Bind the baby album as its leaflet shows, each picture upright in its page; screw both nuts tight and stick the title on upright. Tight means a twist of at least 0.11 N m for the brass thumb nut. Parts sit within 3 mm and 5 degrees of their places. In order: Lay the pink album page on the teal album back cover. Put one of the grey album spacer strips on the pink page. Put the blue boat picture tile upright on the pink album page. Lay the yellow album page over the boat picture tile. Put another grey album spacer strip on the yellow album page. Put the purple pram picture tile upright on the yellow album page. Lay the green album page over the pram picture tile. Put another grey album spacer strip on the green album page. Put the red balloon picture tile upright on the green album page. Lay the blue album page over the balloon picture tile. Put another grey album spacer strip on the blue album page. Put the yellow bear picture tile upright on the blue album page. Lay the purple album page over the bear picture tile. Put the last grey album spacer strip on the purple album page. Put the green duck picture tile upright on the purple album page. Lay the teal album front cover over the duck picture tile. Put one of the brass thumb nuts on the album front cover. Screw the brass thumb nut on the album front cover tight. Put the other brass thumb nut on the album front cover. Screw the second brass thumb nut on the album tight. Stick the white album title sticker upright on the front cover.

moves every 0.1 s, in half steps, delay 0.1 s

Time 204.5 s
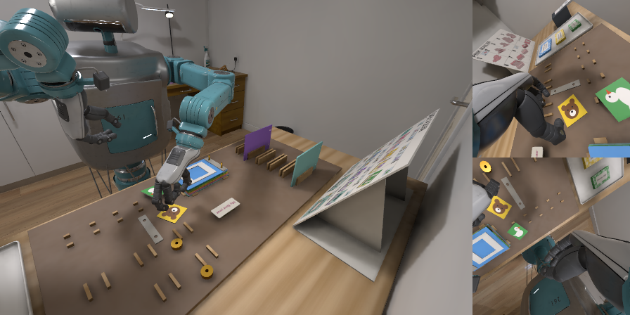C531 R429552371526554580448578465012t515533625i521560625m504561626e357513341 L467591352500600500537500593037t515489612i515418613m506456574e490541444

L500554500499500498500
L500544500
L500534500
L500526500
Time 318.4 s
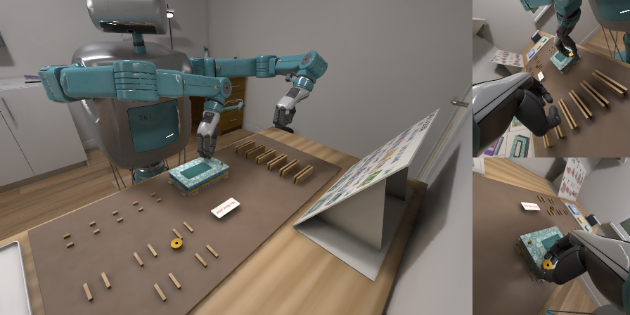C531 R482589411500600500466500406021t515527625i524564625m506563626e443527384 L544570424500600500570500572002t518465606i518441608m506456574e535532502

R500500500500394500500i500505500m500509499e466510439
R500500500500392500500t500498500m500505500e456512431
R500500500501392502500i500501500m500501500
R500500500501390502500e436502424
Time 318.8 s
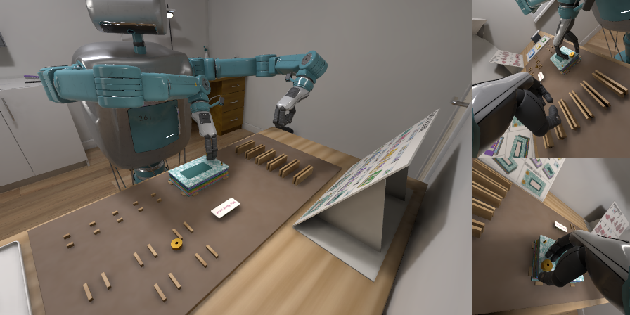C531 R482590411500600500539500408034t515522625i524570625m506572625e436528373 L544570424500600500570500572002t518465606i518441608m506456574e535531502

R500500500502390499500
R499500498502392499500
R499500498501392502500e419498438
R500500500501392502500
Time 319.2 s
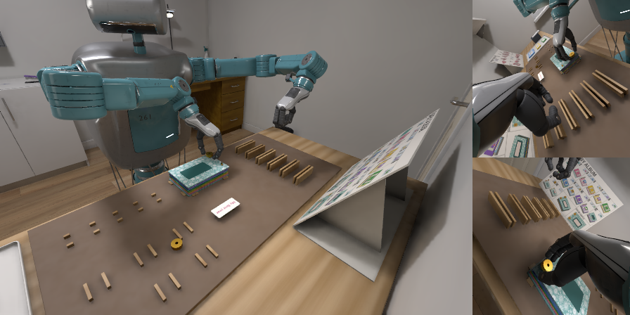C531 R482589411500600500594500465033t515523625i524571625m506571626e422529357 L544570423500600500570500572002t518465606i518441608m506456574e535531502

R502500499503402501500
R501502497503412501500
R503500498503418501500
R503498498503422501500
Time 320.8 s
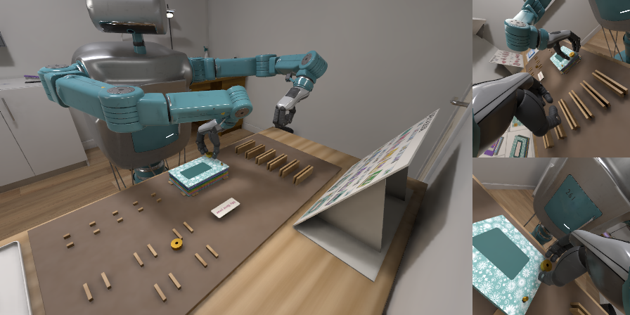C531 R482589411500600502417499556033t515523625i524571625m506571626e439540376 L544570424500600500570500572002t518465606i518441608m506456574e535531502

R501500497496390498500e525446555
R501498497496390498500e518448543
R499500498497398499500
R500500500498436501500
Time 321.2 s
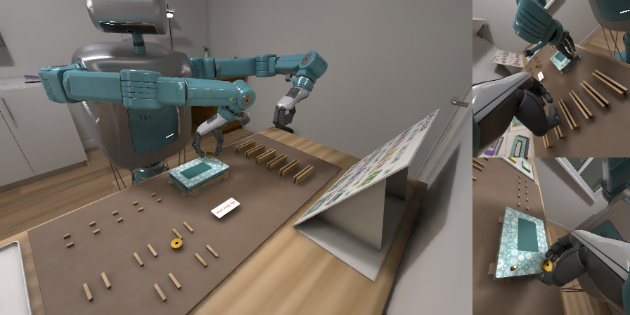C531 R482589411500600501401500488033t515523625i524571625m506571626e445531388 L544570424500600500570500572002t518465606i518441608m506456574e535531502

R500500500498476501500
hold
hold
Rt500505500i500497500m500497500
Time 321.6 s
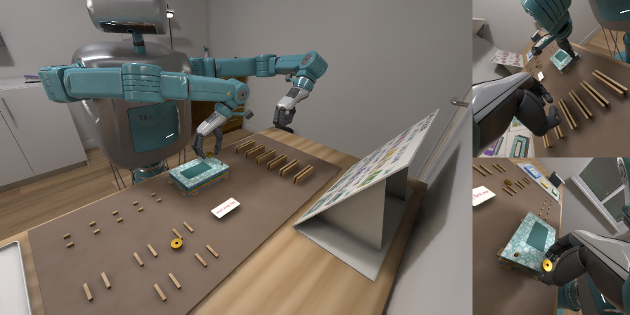C531 R482589411499600500413499451033t515523625i524571625m506571626e445529389 L544570423500600500570500572002t518465606i518441608m506456574e535531502

Rt500507500i500495500m500494500
Ri500495500
Rt500506500i500495500m500494500
Rt500501500i500495500m500494500
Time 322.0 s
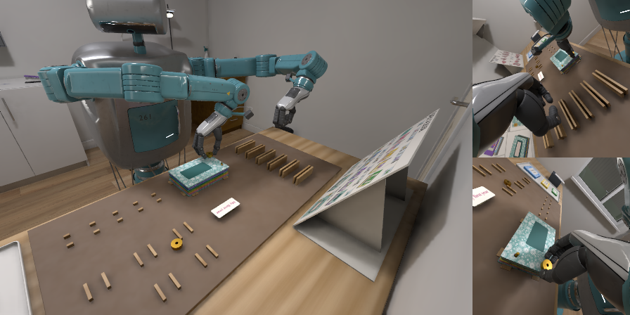C531 R482589411499600500413499451023t515528625i524566625m506566626e445529389 L544570423500600500570500572002t518465606i518441608m506456574e535531502

Rt500500499i500495500m500494500
R500500500i500495500m500494500
Rt500506499i499499500m500499499
Rt501511498i499498499m500498498
Rt501515497i499497498m500496497
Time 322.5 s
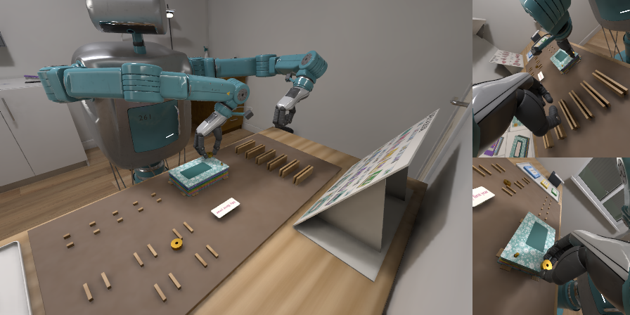C531 R481589411499600500413499451018t515528625i524562626m507562626e445529389 L544570423500600500570500572002t518465606i518441608m506456574e535531502

R500500500502502499500i499495498
R500500500500510500500t501512497i499494498m499494498e498494501
R500502500500526500500
R500502500500560500500
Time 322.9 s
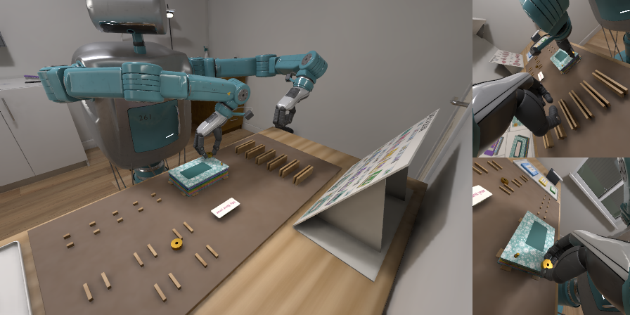C531 R482589411500600500410500456017t515531625i524563625m506562626e445529389 L544570423500600500570500572002t518465606i518441608m506456574e535531502

R500500500500590500500
R500500500500604500500
R500502500500608500500
R499502498500608500500e467512436
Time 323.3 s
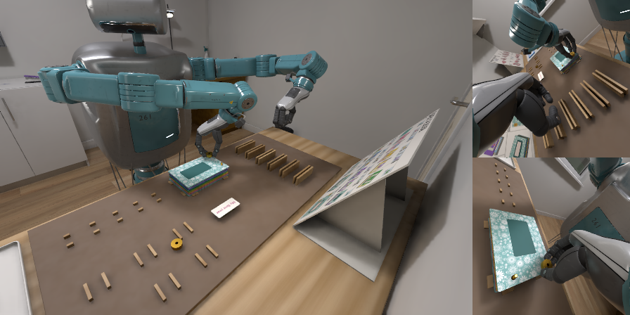C531 R482590411500600500402500521016t515531625i524563625m506561625e444533385 L544570423500600500570500572002t518465606i518441608m506456574e535531502

R499500498500608500500e454518423
R500500500500608500500
R500500500500608500500
R500500500500608500500e428496422
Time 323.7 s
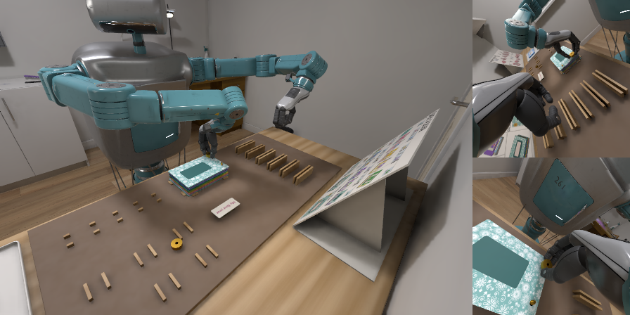C531 R482590411500600499447500585016t514531625i524563625m506561625e435537370 L544570423500600500570500572002t518465606i518441608m506456574e535531502

R500500500502608499500
R499502498502608499500e421472438
R499502498500604500500
R500500500500594500500
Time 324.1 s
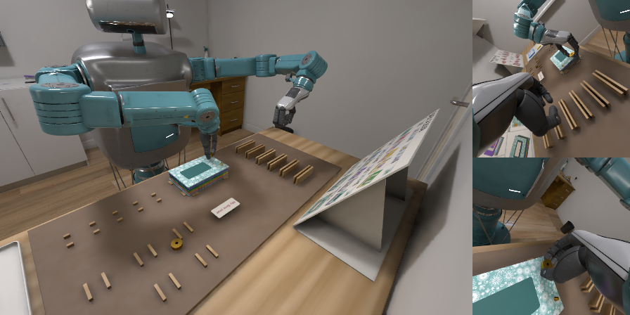C531 R482590411500600499524501597016t515531625i524563625m506561625e419534355 L544570423500600500570500572002t518465606i518441608m506456574e535531502

R500500500500584500500e466430491
R500502500502576499500
R500502500502566499500e497410525
R500500500500560500500e504426528 Le500500500
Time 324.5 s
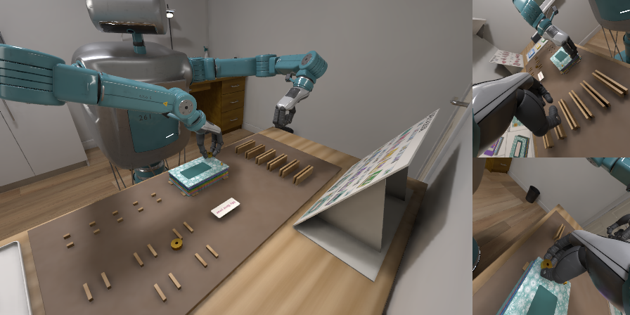C531 R482590411500600500575500566016t515531625i524563625m506561625e411520352 L544570424500600500570500572002t518465606i518441608m506456574e535531502

R500502500501560502500e504472514 Le500500500
R500502500500562500500
R500500500500564500500
R501500502500564500500
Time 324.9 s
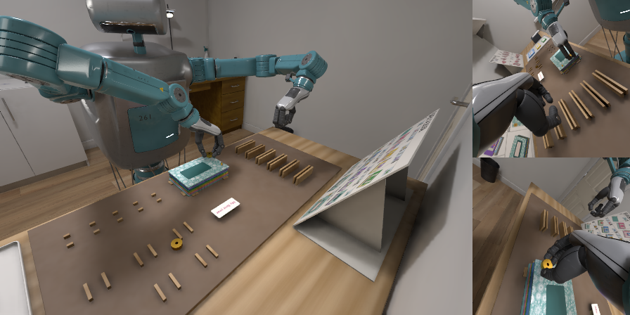C531 R481590411499600500596501528016t514531625i524563625m506561625e412511356 L544570423500600500570500572002t518465606i518441608m506456574e535531502

R500500500500564500500
R502500499499564498500
R503502501499566498500
R501500502500564500500e543498535
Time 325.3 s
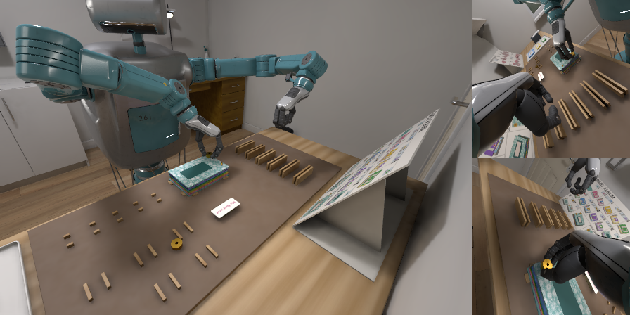C531 R482590411500600500598500481016t514531625i524563625m506561625e418513359 L544570424500600500570500572002t518465606i518441608m506456574e535531502

R500500500500564500500
R502500499500564500500
R502500499500564500500t504512497e542500544
R503500501498564501500
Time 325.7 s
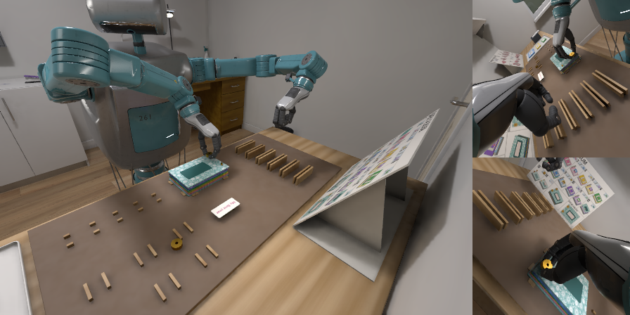C531 R482590411500600501579500438016t514531625i524563625m506561625e427514366 L544570424500600500570500572002t518465606i518441608m506456574e535531502

R501500502498564501500e541540531
R501500502500564500500e536578513
R502500499501564502500e533580515
R500500500501564502500
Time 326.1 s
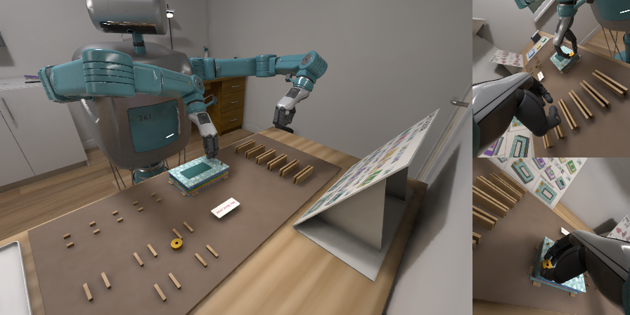C531 R482589411500600500542500409016t515530625i524563625m506561625e435522373 L544570423500600500570500572002t518465606i518441608m506456574e535531502

R501500502500564500500
R503500501500564500500
R502500499500564500500e520514532
R500502500500564500500e517494534
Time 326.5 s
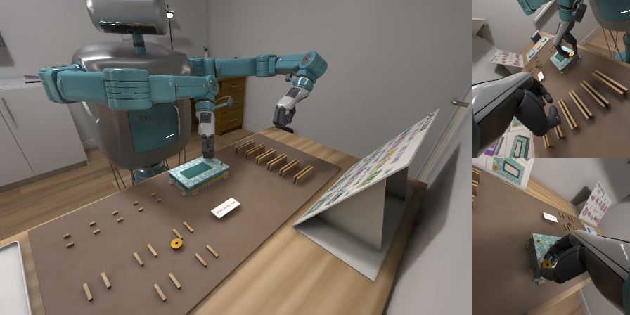C531 R482589411500600500502500400016t515531625i524563625m506561625e440530379 L544570423500600500570500572002t518465606i518441608m506456574e535531502

R502500499500564500500e516488533
R502500499500562500500e514488529
R502500499501544502500
R502500499501520502500
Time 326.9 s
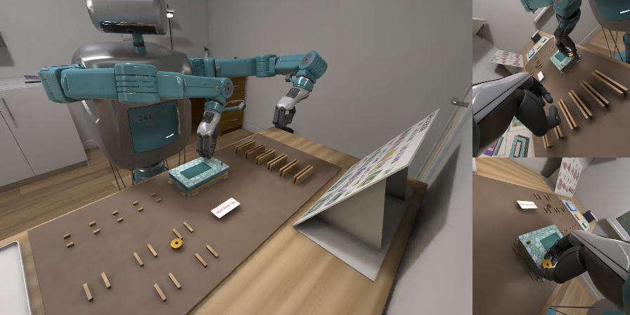C531 R482590411500600500453500412016t515531625i524563625m506561625e443529385 L544570423500600500570500572002t518465606i518441608m506456574e535531502

hold
hold
R502500499500494500500t501508498i499496499m500498499
R502500499500486500500t500502500i500499500m500499500
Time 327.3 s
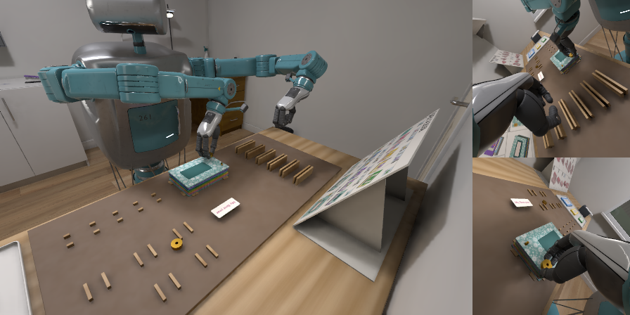C531 R482590411499600500449500414016t515531625i524563625m506561625e444529386 L544570424500600500570500572002t518465606i518441608m506456574e535531502

R502500499500474500500t500499500i500501500m500501500
R500500500502458499500t500498500i500501500m500501500
R500502500502430499500t500498500i500502500m500502500e484492470
R502502499500406500500t500498500i500503500m500503500e474494455
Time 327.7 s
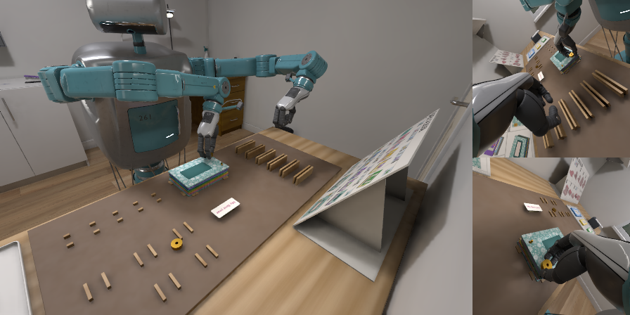C531 R482590411500600500472500404020t515528625i524564625m506562626e443527384 L544570424500600500570500572002t518465606i518441608m506456574e535531502

R502500499500394500500t500494500i500507500m500508500e466504441
R500500500500392500500t500493499m501509499e458510432
R498500501500392500500t500495499i500504500m501506500
R498500501501390502500t500498500
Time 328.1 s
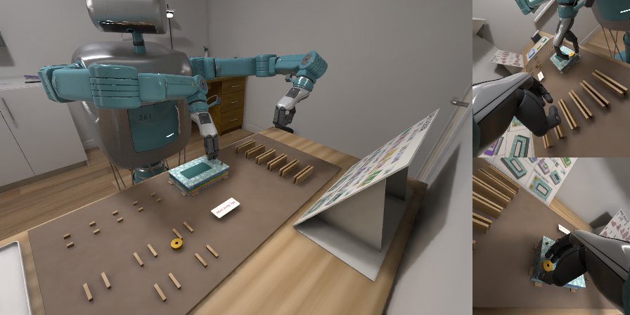C531 R482590411500600500548500412033t515523625i524571625m506570625e436528373 L544570423500600500570500572002t518465606i518441608m506456574e535531502

R500500500501390502500
R499500498502392499500t500501500
R499502498503392501500
R499502498501394502500
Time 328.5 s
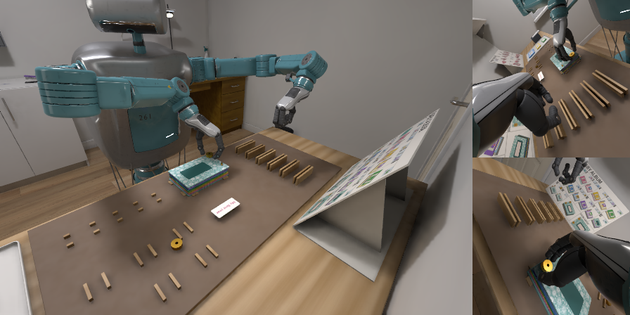C531 R482590411500600500597500475034t515522625i524571626m506571626e422527358 L544570423500600500570500572002t518465606i518441608m506456574e535531502

R501500497503402501500
R502500499503412501500
R502498499503420501500
R503498498502424499500
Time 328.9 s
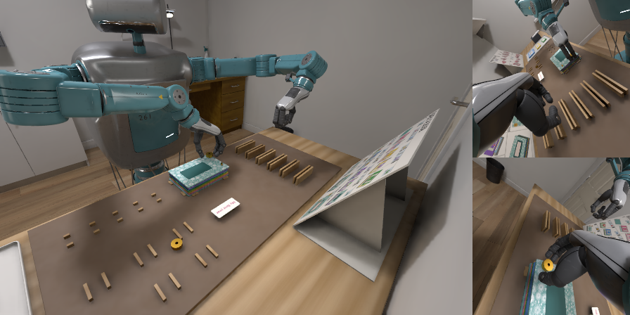C531 R481590411499600499590501544033t515523624i524571626m506571626e410528350 L544570423500600500570500572002t518465606i518441608m506456574e535531502

R503500498502422499500
R502500499502416499500e520572506
R501500502500410500500
R500502500500402500500
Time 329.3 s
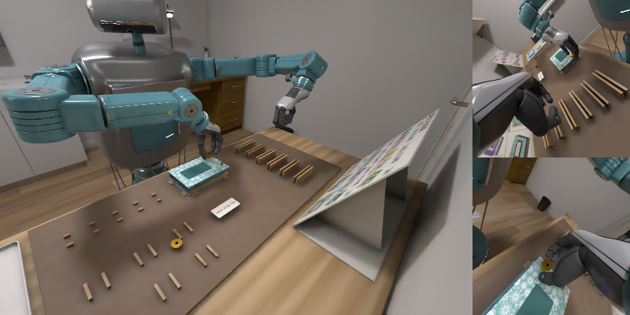C531 R482590411500600500550500587034t515523624i524571626m506571626e411536350 L544570423500600500570500572002t518465606i518441608m506456574e535531502

R500500500500394500500
R500500500500392500500
R501500502498390501500e581498572
R499500503498390501500e579478580
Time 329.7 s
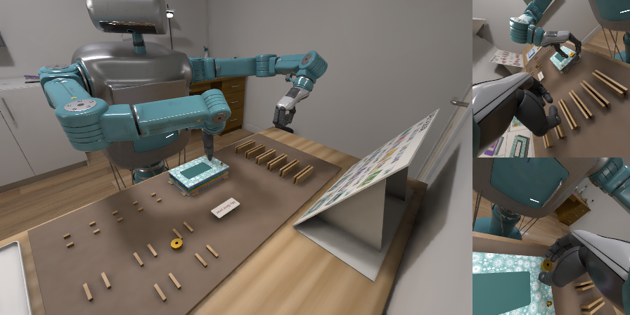C531 R482590411500600501476499597034t515523624i524571626m506571626e424544359 L544570423500600500570500572002t518465606i518441608m506456574e535531502

R500500500497390499500e571468583
R502500499497390499500
R502502499497390499500e549480578
R500500500496390498500e536464565
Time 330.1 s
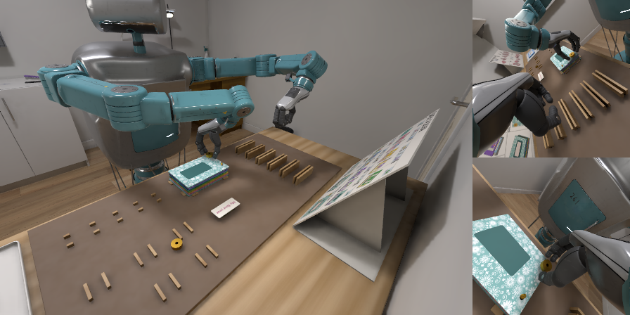C531 R482590411500600502413499549034t515523624i524571626m506571626e439540376 L544570423500600500570500572002t518465606i518441608m506456574e535531502

R499500498496390498500e528450556
R501498497496390498500e518448543
R501500497497396499500
R502500499498432501500e504480514
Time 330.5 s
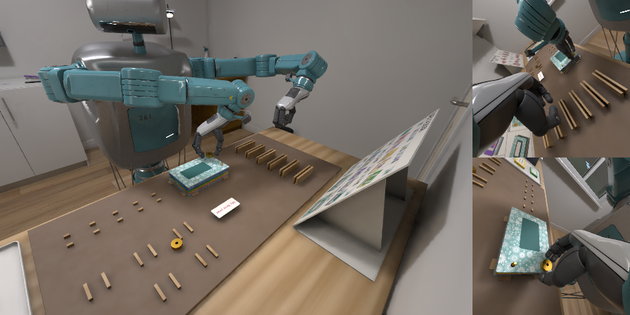C531 R482590411500600501404500470034t515523624i524571626m506571626e445532388 L544570424500600500570500572002t518465606i518441608m506456574e535531502

R500500500498474501500
hold
hold
Rt500502500i500497500m500497500
Rt500505500i500495500m500494500
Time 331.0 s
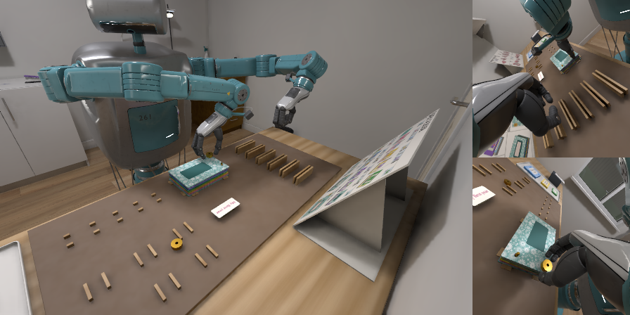C531 R482590411499600500413499451034t515523624i524571626m506571626e445529390 L544570423500600500570500572002t518465606i518441608m506456574e535531502

Ri500495500
Rt500505500i500494500m500494500
Rt500504500i500494500m500494500
Rt500504500i500494500m500494500
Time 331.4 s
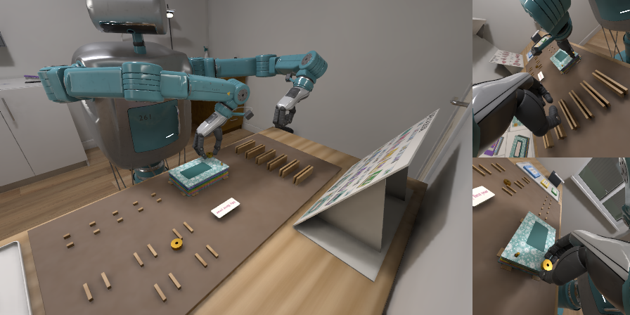C531 R482590411499600500412499452023t515527624i524566626m506565626e445529390 L544570423500600500570500572002t518465606i518441608m506456574e535531502

Rt500499500i500494500m500499500
Rt500503499i499498499m500498498
Rt501507498i499497499m500496498
Rt501509498
hold
